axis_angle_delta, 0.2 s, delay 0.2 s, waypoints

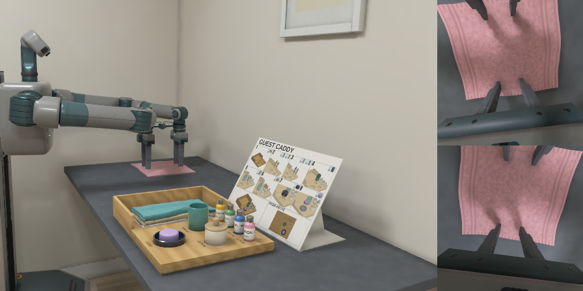R 554 162 825, 0 0 -100, 22 -97 0, 51. L 725 203 824, -1 1 -100, -23 97 1, 52. Base. Camera 373 -1939 1324, 25 95 -18, 97 -25 3

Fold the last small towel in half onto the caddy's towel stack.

right position: 0.1 0.2 -0.6; rotation: 0.11 -0.11 0.99 0.5
left position: 0.0 0.0 -0.4; rotation: -0.60 -0.80 0.04 0.5
base: 0.0 0.0 0.0
